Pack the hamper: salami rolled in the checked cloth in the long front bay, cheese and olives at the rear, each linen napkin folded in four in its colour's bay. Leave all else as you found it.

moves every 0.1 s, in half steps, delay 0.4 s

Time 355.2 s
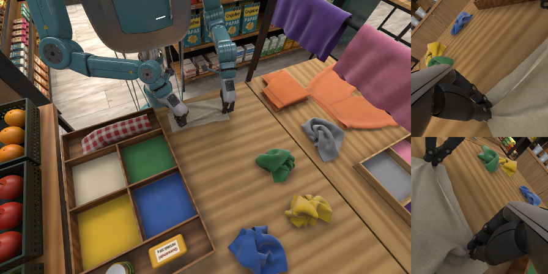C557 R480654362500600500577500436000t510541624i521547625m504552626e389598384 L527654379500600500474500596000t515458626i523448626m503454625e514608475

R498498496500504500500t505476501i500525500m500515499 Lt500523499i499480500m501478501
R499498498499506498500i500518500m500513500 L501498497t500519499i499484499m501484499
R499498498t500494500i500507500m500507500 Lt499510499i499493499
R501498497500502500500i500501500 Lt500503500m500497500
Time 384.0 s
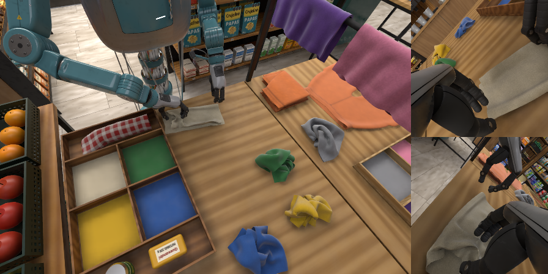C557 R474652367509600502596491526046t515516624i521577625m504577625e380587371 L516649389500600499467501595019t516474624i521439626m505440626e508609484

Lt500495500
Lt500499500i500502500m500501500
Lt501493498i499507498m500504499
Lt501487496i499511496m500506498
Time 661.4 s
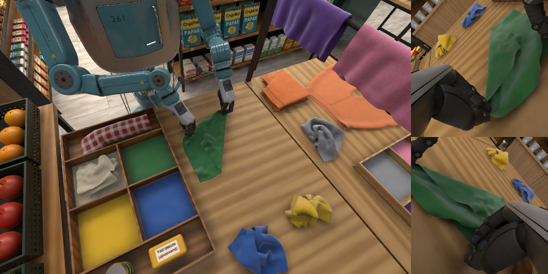C557 R487657354501600499568499427011t515531624i521558626m504557626e396609367 L525652377500600500458500591000t512460624i521452625m505451624e512625469

R498508501t500504500i500495499m500495499
Rt500505500i500495499
Rt500503500i499500500m500499500
Rt501507498i499497499m500497499
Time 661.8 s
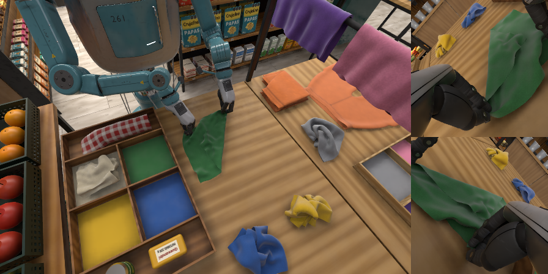C557 R487656354500600499568499427000t515536624i521552626m504550626e396609367 L525652377500600500458500591000t512460624i521452625m505451624e512625469

Rt501511497i499493498m500495498
Rt501513496i499492497
R497506499
Rm501496498
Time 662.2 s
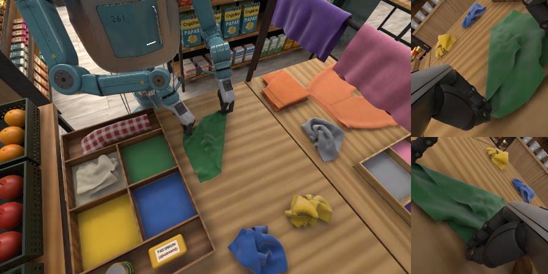C557 R487656354500600500568499427000t515536625i521550625m504549626e397609367 L525652377500600500458500591000t512460624i521452625m505451624e512625469

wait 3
R497508499
hold
hold
Rt502515495i499490496m501495498
Rt503523491i499485494m501493496
Rt504528488i498482492m501491495
Ri500481491
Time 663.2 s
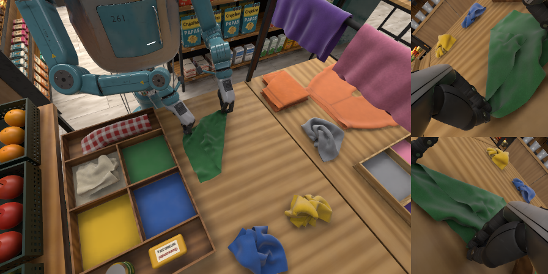C557 R487657354500600500568500427000t514537625i520550626m504547626e397609367 L525652377500600500458500591000t512460624i521452625m505451624e512625469

hold
hold
hold
hold
hold
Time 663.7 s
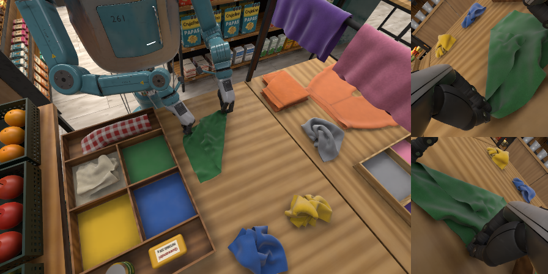C557 R487657354500600500568500427000t513543623i520543623m504545625e397609367 L525652377500600500458500591000t512460624i521452625m505451624e512625469

R499498498
R499496498
R499490498t506522490
R497482499
R499480498
R498480496
R499480498
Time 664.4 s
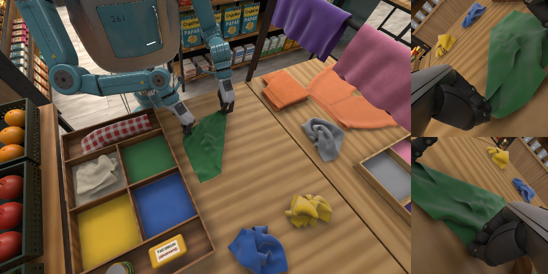C557 R487656354500600500568500427000t512544623i520544623m504546625e396609366 L525652377500600500458500591000t512460624i521452625m505451624e512625469

R497480499
R497484499
R499490498
R502494499
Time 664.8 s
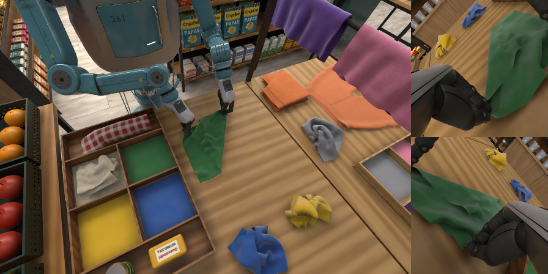C557 R486652353500600500568500427000t512544623i520544623m504546625e396608365 L525652377500600500458500591000t512460624i521452625m505451624e512625469

hold
R500500500
hold
hold
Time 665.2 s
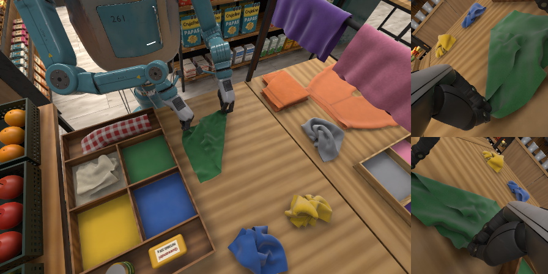C557 R486649353500600500568500427000t512544623i520544623m504546625e396607365 L525652377500600500458500591000t512460624i521452625m505451624e512625469

hold
R496502500502502499500
R489502501
R483504502500504500500
R481506503500506500500
R482510505500506500500
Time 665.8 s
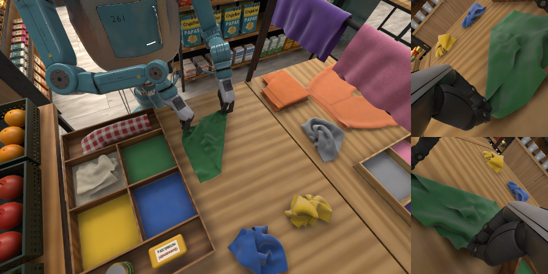C557 R486649353500600500568500426000t512544623i520544623m504546625e396607365 L525652377500600500458500591000t512460624i521452625m505451624e512625469

R482510505500506500500
R483512507500506500500
R485514506500506500500
R487516505500506500500
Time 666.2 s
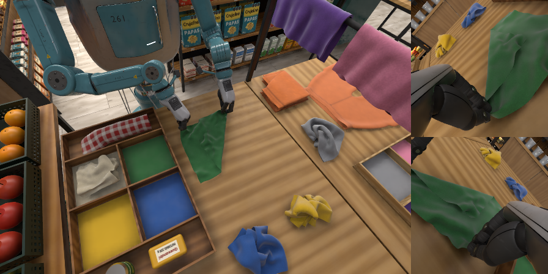C557 R483650354500600500565500424000t512544623i520544623m504546625e393608365 L525652377500600500458500591000t512460624i521452625m505451624e512625469

R488516504
R491516505500504500500
R494512505
hold
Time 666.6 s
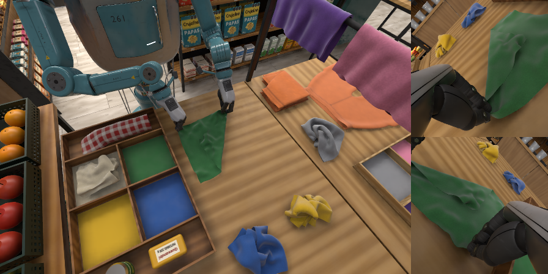C557 R479653355500600500562500421000t512544623i520544623m504546625e390611367 L525652377500600500458500591000t512460624i521452625m505451624e512625469

hold
hold
hold
hold
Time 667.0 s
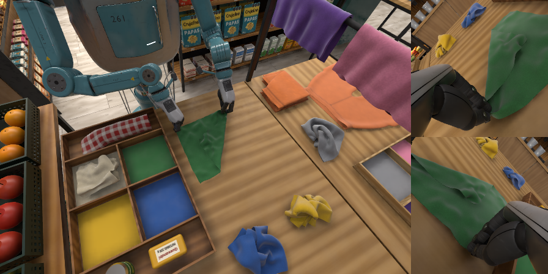C557 R477655356501600500560500420000t512545623i520544623m504547626e389612368 L525652377500600500458500591000t512460624i521452625m505451624e512625469

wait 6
R499496498499502503500t505514494i499494497m501497497
R501492497t504496499i501510501m500510499
R504490498500500500500t503481502i501519502m499518500
R504492498t503477502i501523501m500518500e503492492
R504492498t502482502i500518501m500515500
R505494497
R506496499
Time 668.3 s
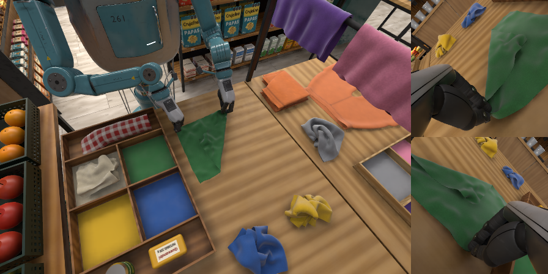C557 R477654355499600500560500420000t512544622i520549624m504553625e390612368 L525652377500600500458500591000t512460624i521452625m505451624e512625469

R506498499
R508500498
R510500497
R510500497
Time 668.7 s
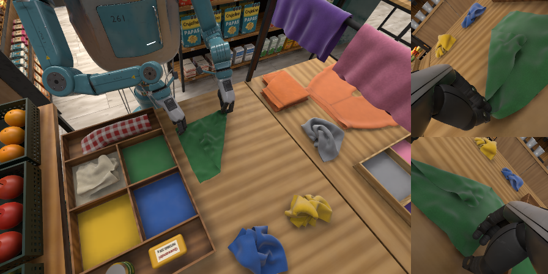C557 R479653355500600500560500420033t515523624i521571625m504571625e390611366 L525652377500600500458500591000t512460624i521452625m505451624e512625469

R508498498
R506498499
hold
hold
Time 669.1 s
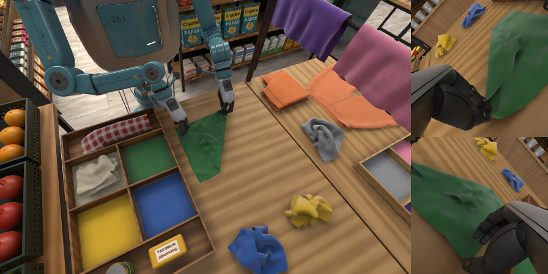C557 R481653355500600500560500420034t515522624i521571625m504571625e393610367 L525652377500600500458500591000t512460624i521452625m505451624e512625469

hold
R503506501500502500500
R504512503500506500500
R505514504500508500500
R505514504499506498500
